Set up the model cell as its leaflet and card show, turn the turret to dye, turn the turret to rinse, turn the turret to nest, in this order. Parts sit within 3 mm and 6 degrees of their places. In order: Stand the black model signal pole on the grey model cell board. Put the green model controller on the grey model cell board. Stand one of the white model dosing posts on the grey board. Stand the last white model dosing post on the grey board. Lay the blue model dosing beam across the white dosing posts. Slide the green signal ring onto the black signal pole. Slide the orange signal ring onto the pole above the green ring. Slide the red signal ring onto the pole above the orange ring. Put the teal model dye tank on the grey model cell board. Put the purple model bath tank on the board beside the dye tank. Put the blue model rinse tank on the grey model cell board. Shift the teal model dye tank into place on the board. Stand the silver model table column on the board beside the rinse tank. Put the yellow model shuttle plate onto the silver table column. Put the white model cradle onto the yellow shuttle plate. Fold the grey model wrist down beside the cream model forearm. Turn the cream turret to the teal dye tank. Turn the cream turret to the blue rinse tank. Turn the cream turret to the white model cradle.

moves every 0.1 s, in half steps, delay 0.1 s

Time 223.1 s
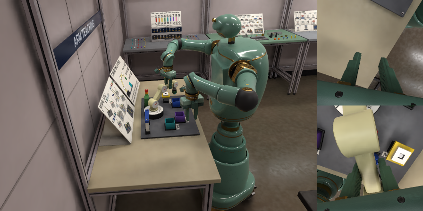C529 R507675627500600500434500575029e530615695 L534668515500600500596500526032e580611460

R460498534499460502500
R467500525499466502500
R476500517500476500500
R484498510502486501500
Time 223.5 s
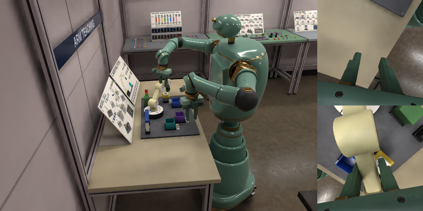C529 R499675634500600500414500552029e532613698 L534668515500600500596500526032e580611460

R494498505502492501500
R500500500500498500513
hold
hold
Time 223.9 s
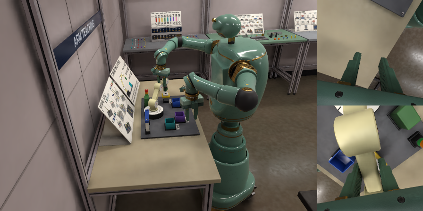C529 R497675635500600500411500546036e532612698 L534668515500600500596500526032e580611460

hold
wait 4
R502490501
R502478501
R502460501
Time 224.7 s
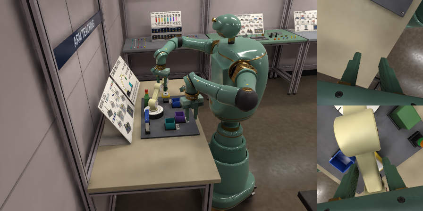C529 R497674635500600500411500546042e532612698 L534668515500600500596500526032e580611460

R507448504
R525448514
R545454525500498500504
R569466541
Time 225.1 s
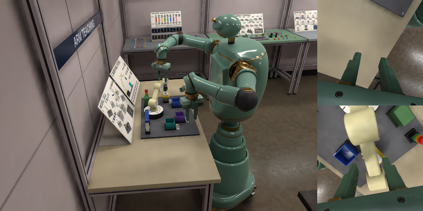C529 R499664636500600500411500546042e534606700 L534668515500600500596500526032e580611460

R587478550500500500515
R592486554
R585488550503500499508
R566492538
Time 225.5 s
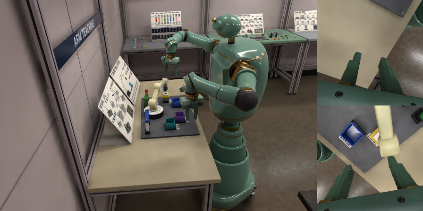C529 R516658646499600499411499545061e545605713 L534668515500600500596500526032e580611460

R541494521
R520498510
R507500504
hold
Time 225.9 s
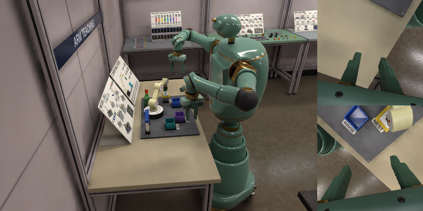C529 R526657652500600500411499545069e553605718 L534668515500600500596500527032e580611459

hold
hold
hold
hold
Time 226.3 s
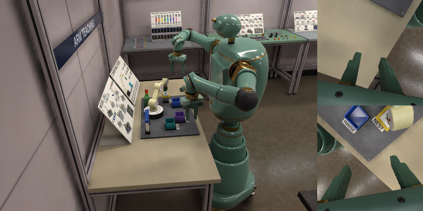C529 R526657652500600501411500545069e553605719 L534668515500600500596500526032e580611460

hold
hold
hold
hold
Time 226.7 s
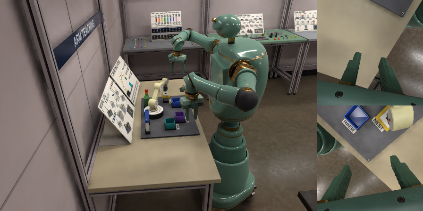C529 R526657652500600501411500545069e553605719 L534668515500600500596500526032e580611460

done
